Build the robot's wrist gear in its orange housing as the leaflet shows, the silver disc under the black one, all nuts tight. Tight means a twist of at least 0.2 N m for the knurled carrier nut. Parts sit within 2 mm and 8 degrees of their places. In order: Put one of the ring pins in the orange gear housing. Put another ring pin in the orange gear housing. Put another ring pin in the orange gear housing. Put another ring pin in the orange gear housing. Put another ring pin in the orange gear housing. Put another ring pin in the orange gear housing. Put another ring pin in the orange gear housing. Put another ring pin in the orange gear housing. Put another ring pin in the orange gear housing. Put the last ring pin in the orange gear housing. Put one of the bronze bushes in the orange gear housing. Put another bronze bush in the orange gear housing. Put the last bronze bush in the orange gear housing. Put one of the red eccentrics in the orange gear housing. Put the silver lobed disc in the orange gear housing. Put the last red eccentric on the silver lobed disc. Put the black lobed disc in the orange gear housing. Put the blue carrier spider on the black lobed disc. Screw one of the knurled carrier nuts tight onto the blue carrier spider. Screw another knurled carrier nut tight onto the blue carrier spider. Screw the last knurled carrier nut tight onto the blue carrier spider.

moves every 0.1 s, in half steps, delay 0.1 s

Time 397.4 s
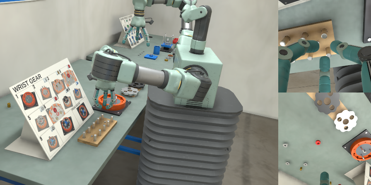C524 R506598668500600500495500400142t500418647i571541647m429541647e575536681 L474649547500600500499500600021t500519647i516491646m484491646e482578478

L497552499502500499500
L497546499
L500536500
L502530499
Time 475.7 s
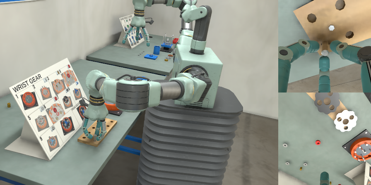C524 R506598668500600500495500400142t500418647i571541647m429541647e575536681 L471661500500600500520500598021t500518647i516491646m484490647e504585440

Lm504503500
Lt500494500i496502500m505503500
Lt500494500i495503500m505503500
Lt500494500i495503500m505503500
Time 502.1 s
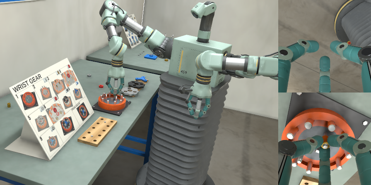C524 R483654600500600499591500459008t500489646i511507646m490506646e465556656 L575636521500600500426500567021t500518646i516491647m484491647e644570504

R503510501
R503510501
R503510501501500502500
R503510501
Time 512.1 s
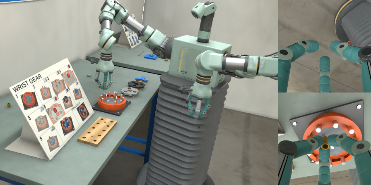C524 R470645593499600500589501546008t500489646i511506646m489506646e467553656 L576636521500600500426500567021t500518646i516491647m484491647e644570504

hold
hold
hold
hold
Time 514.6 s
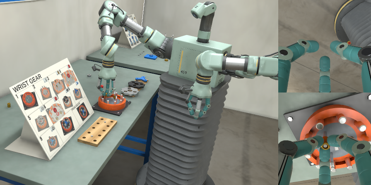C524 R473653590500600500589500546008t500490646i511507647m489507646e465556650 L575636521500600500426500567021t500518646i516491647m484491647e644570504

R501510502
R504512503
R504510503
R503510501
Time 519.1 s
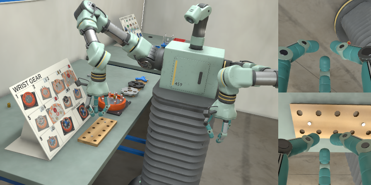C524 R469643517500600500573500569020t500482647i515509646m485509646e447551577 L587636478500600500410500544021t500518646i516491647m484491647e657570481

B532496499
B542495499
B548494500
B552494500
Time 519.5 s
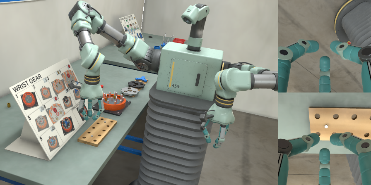C524 R463643505500600500573500568020t500482647i515509646m485509646e443551565 L581636466500600500411500545021t500518646i516491647m484491647e652571470

B552493500
B549494499
B544494499
B537496500
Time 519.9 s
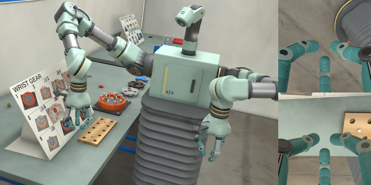C524 R454643486500600500573500568020t500482647i515509646m485509646e434551547 L572636446500600500411500545021t500518646i516491647m484491647e643570451

B527497500
B516498500
hold
hold
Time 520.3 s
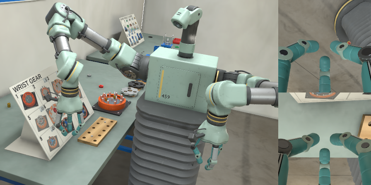C524 R450643476500600500573500568020t500482647i515509646m485509646e429551537 L568636437500600500411500545021t500518646i516491647m484491647e638570441

hold
hold
hold
hold
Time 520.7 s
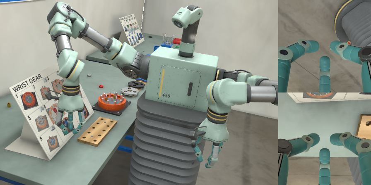C524 R450643478500600500573500568020t500482647i515509646m485509646e429551536 L568636438500600500411500545021t500518646i516491647m484491647e638570440

hold
hold
hold
R490472519500498500500t500497500i503501500m497502500
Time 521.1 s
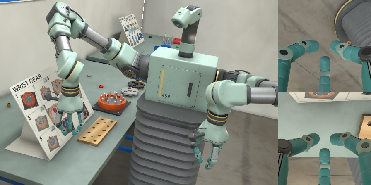C524 R450643477500600500573500568020t500482647i515509646m485509646e429551536 L568636438500600500411500545021t500518646i516491647m484491647e638570440

R476446536500496500500
R460416556500492500500
R455400571500490500500
R450392575500490500500 L502498504
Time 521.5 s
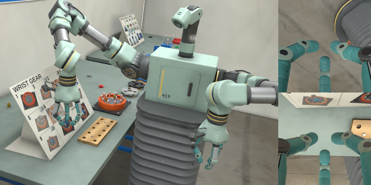C524 R446634483500600500571500570026t500479647i518510646m482511646e428549545 L568636438500600500411500545021t500518646i516491647m484491647e638570440

R451390577501490502500
R450388575501490502500
R449390576501490502500
R444392577503490501500
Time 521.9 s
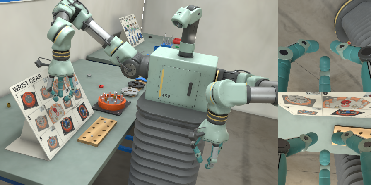C524 R437615496500600499567501575026t500479647i518511646m482511646e430546564 L568636438500600500411500545021t500518646i516491647m484491647e638570440

R438398578503492501500
R425408580503490501500
R414420580501490502500
R402440579501490502500
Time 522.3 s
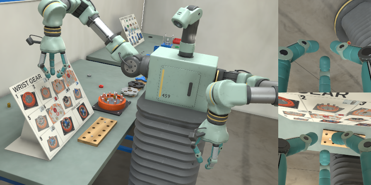C524 R425599509501600499562500578026t500479647i518511646m482511646e436542578 L568636438500600500411500545021t500518646i516491647m484491647e638570440

R394458577501492502500
R390486574503492501500e500508516
R392510573504490503500
R398540572502490504500
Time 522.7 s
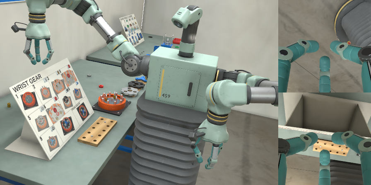C524 R407593522501600499558500582026t500479647i518511646m482511646e440542585 L568636438500600500411500545021t500518646i516491647m484491647e638570440

R405562573502490504500
R415580570501490502500
R423590568501490502500
R428598565501490502500
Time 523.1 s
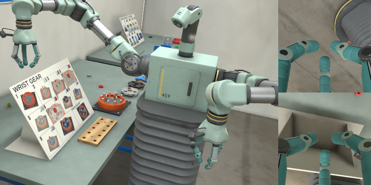C524 R391604534501600499553500585026t500479647i518511646m482511646e436549589 L568636438500600500411500545021t500518646i516491647m484491647e638570440

R430598564501492502500
R430600564501490502500
R427598563501490502500
R427600563501490502500
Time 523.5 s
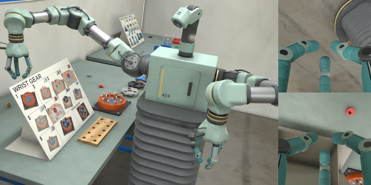C524 R378622545501600499548500588026t500479647i518511646m482511646e431559592 L568636438500600500411500545021t500518646i516491647m484491647e638570440

R429600562501492502500
R432600563501490502500
R434600559501490502500
R444594552501492502500
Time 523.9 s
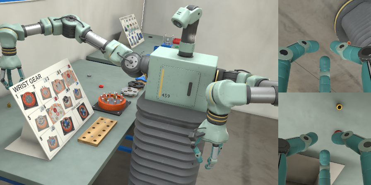C524 R365640556501600499543500591026t500479647i518511646m482511646e426570591 L568636438500600500411500545021t500518646i516491647m484491647e638570440

R458584539501494502500
R477554524
L503498501
R500502504
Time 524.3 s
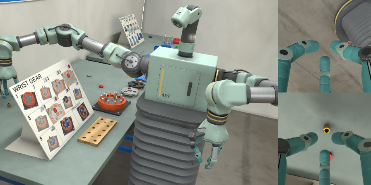C524 R357654562501600500539500592026t500479647i518511646m482511646e422580588 L568636438500600500411500545021t500518646i516491647m484491647e638570440

hold
hold
hold
hold
hold
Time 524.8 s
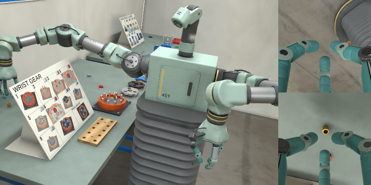C524 R357654562500600500539500592026t500479647i518511646m482511646e422580588 L568636438500600500411500545021t500518646i516491647m484491647e638570440

hold
hold
R504518503
R505538504
R503548505
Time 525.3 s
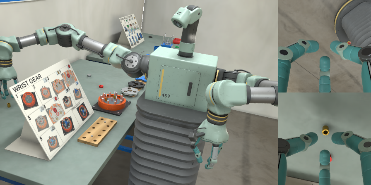C524 R357656562500600500539500592026t500479647i518511646m482511646e422580588 L568636438500600500411500545021t500518646i516491647m484491647e638570440

R503542505
R502534504
R504528503
R503518501
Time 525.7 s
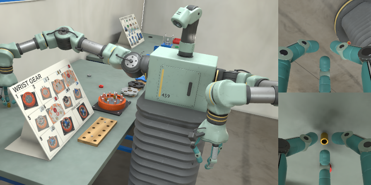C524 R357664563500600500539500592026t500479647i518511646m482511646e421584588 L568636438500600500411500545021t500518646i516491647m484491647e638570440

hold
hold
hold
Rt500505500i497498500m503498500
Rt500506500i496498500m504498500
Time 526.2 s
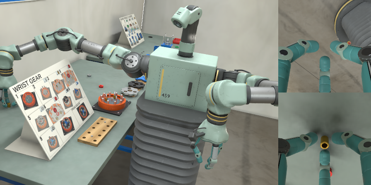C524 R357666562500600500539500592026t500479647i518510646m482511646e420585587 L568636438500600500411500545021t500518646i516491647m484491647e638570440

Rt500506500i496498500m504498500
Rt500506500i496498500m504497500
Rt500506500i496498500m504497500
Rt500506500i496497500m504497500
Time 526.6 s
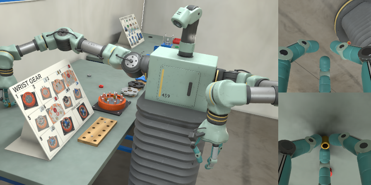C524 R357666562500600500539500592014t500487647i514508647m486508647e420585587 L568636438500600500411500545021t500518646i516491647m484491647e638570440

Rt500501500i499499500m501500500
Rt500505497i494496497m506496497
Rt500510494i488493493m512493493
Rt500513493i485491490m515491490
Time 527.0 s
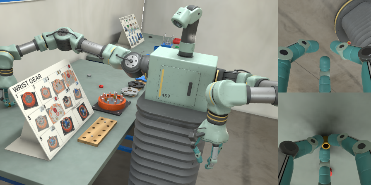C524 R357666563500600500539500592010t500490647i512507647m488507647e420585587 L568636438500600500411500545021t500518646i516491647m484491647e638570440

R504492503t500511494e500510504
R504470503e503498505
R503442501i485493491m514493492
R503410501i484494491
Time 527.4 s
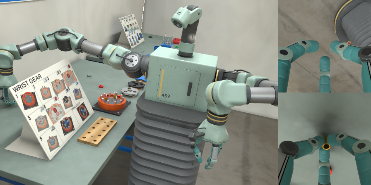C524 R357664563500600500539500592008t500491646i512506646m489506645e420585588 L568636438500600500411500545021t500518646i516491647m484491647e638570440

R504394500
R504394503
R503408501
R503440501
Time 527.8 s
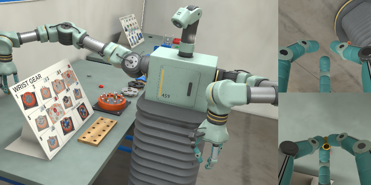C524 R357647563500600500539500592008t500491646i512506646m489506646e422578589 L568636438500600500411500545021t500518646i516491647m484491647e638571440

hold
hold
hold
hold
B497501494
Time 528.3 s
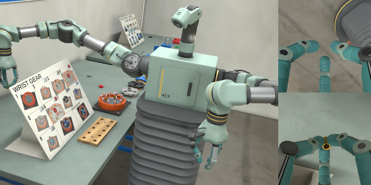C524 R357642562500600500539500592008t500491646i512506646m489506646e423575588 L568636438500600500411500545021t500518646i516491647m484491647e638571440

B492504484
B486508471
Ri484495491m514494492 B481511460
B476514449
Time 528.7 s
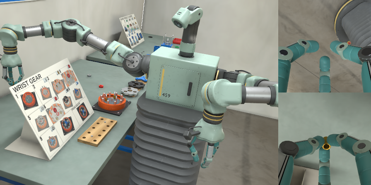C524 R361642576500600500544500590008t500491646i512506646m489506646e427575596 L565636440500600500413500550021t500518646i516491647m484491647e636571439

B471517439
B467519431
B465521425
B463522420
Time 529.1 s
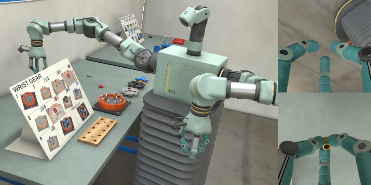C524 R380642620500600500559500580008t500491646i512507646m489507646e447575626 L557636450500600500423500564021t500518646i516491647m484491647e628571437

B461524416
B461524416
B462524417
B463522420
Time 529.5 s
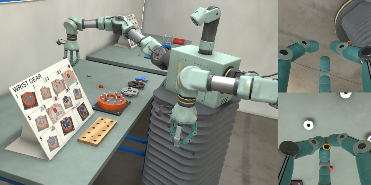C524 R416642671500600500576500564008t500491646i512507646m489507646e482575661 L548636465500600500440500580021t500518646i516491647m484491647e614571435

B464521424
B467519431
B472517439
B476514449
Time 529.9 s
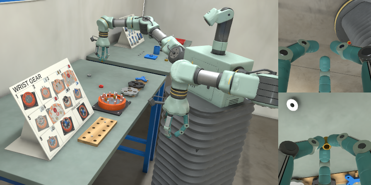C524 R457642708500600500588500547008t500491646i512507646m489507646e520575686 L544636480500600500458500591021t500518646i516491647m484491647e601571437

B481511460
B486507471
B492504483
hold
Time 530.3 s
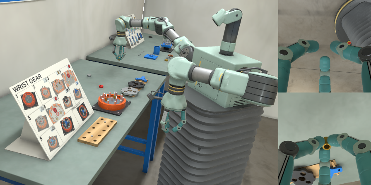C524 R481641724500600500593500538008t500491646i512507646m489507646e544575695 L543636487500600500468500595021t500518646i516491647m484491647e595571439

Rt500509495i483495491m515494492
hold
hold
hold
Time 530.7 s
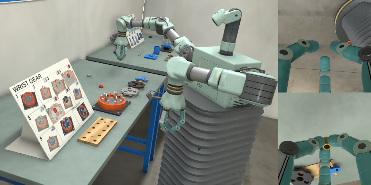C524 R481642724500600500593500537008t500492646i512507646m489507646e546575696 L542636487500600500468500595021t500518646i516491647m484491647e594571440

hold
hold
hold
R505502468500502500500
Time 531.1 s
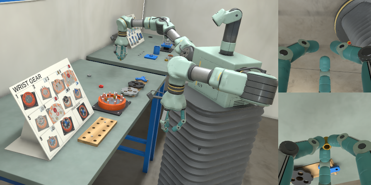C524 R482642724500600500593500537008t500492646i512507646m489507646e547575696 L543636487500600500468500595021t500518646i516491647m484491647e594571439

R510508435500506500500
R515514398500510500500
R516516379500512500500t501508496
R516518368500512500500
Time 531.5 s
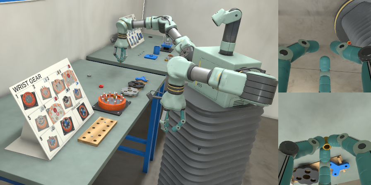C524 R483644713500600500594500534008t500492646i512507646m489507646e550573697 L543636487500600500468500595021t500518646i516491647m484491647e594571439

R515520366500512500500e511500503
R514522364498512501500
R514520364498512501500
R514516364498512501500
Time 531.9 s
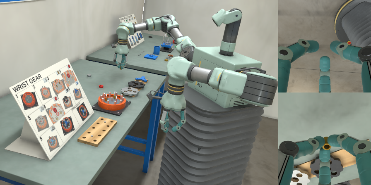C524 R485648690500600501596500527008t500491646i512507646m489507646e553571698 L543636487500600500468500595021t500518646i516491647m484491647e594571439

R514514364500512500500
R512512365500512500500
R512510365497512499500e449550494
R512508365497512499500
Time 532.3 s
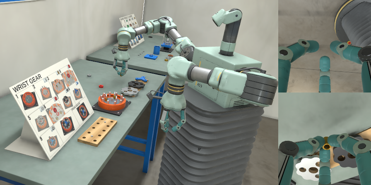C524 R487651667500600501598500520008t500491646i512507646m489507646e549574697 L543636487500600500468500595021t500518646i516491647m484491647e594571439

R510504364498512501500
R510502364500512500500
R508498365500512500500
R506494366500512500500t501507496i482495490m516494491e394672437
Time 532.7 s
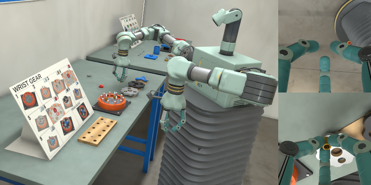C524 R488652643500600501599500514008t500491646i512507646m489507646e538587695 L543636487500600500468500595021t500518646i516491647m484491647e594570439

R503488368498512501500e391644414
R502478367498512501500e390592396
R501472365500512500500e393542393
R501468365500512500500e400508389
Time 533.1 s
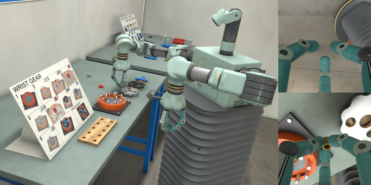C524 R488650620500600500600500506008t500491646i512507646m489507646e520611683 L543636487500600500468500595021t500518646i516491647m484491647e594570440

R497470367500512500500e409484388
R497472374500512500500e421474395
R498480385500510500500e434468402
R499492407500508500500e452476421
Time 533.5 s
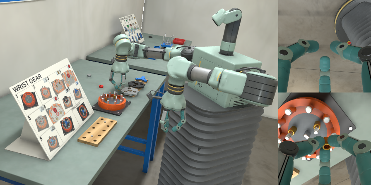C524 R487646597500600500600500499008t500491646i512508646m489507646e504611664 L543636487500600500468500595021t500518646i516491647m484491647e594570439

R499504432e469488444
R499508462e483498466
hold
hold
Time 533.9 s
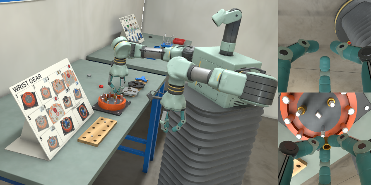C524 R487646586500600501600500496008t500491646i512508646m489507646e497608652 L543636487500600500468500595021t500518646i516491647m484491647e594570440

R503498501t501506497i482494490m516495492
hold
hold
R498498501
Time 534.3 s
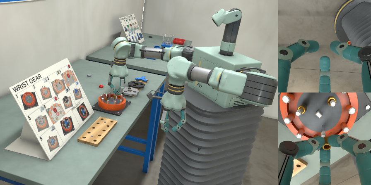C524 R487646586500600500600500496008t500491646i512507646m489507646e497608652 L543636487500600500468500595021t500518646i516491647m484491647e594570440

R494500501
R492504502e500494500
R494506501e500492504
R498508501t501506497m516494491
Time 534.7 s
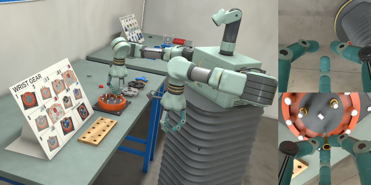C524 R486647586500600500600500496008t500491646i511507646m489507646e497608652 L543636487500600500468500595021t500518646i516491647m484491647e594570439

R501510502
R503508501
R503510501
R503510501
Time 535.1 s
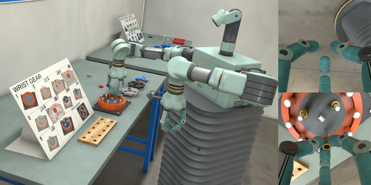C524 R485649586500600500600500496008t500491646i512507646m489507646e498607653 L543636487500600500468500595021t500518646i516491647m484491647e594571440

R502512499
R502512499
R502512499
R503510501
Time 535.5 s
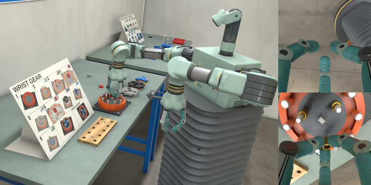C524 R485652586500600500600500496008t500491646i511507646m489507646e498609653 L543636487500600500468500595021t500518646i516491647m484491647e594571440

R503510501
R503510501
R503510501
R503510501
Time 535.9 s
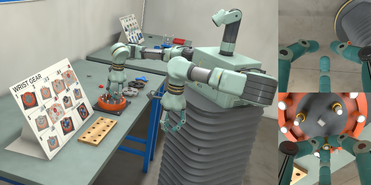C524 R485654586500600500600500496008t500491646i512507646m489507646e498610653 L543636487500600500468500595021t500518646i516491647m484491647e594571440

R502510499
R502512499
R502512499
R504512500
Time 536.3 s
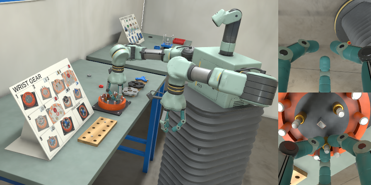C524 R485656586500600500600500496008t500491646i512507646m489507646e498611653 L543636487500600500468500595021t500518646i516491647m484491647e594571440

R504510500
Ri481495489m517494490
Rt501505497
R503498501m516494491
